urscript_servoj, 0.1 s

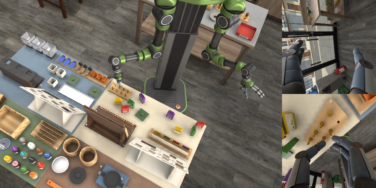R joints 66 -5 106 42 -99 106, 285 -494 899, -3 11 -99, -95 -30 -1, 16, tips 0 -17 145, 12 16 147, -12 16 147. L joints 40 -6 127 0 -100 0, 443 523 1060, 67 56 -50, -38 -32 -87, 126, tips 0 75 145, 12 -74 147, -12 -74 147. Torso joints 726. Base. Camera 1331 -445 2602, -49 6 -87, -1 100 8
servoj([1.1538, -0.0823, 1.8472, 0.7295, -1.7341, 1.8577]) # right
rq_move(224) # right
set_thumb([0.000, -0.017, 0.145]) # right
set_index([0.012, 0.016, 0.147]) # right
set_middle([-0.012, 0.016, 0.147]) # right
servoj([0.6947, -0.1049, 2.2093, -0.0010, -1.7495, -0.0003]) # left
rq_move(0) # left
set_thumb([0.000, 0.075, 0.145]) # left
set_index([0.012, -0.074, 0.147]) # left
set_middle([-0.012, -0.074, 0.147]) # left
set_torso([0.726])
set_base([0.000, 0.000, 0.0000])

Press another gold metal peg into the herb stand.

servoj([1.1601, -0.0825, 1.8033, 0.7184, -1.7189, 1.8411]) # right
rq_move(223) # right
set_middle([-0.012, 0.015, 0.147]) # right
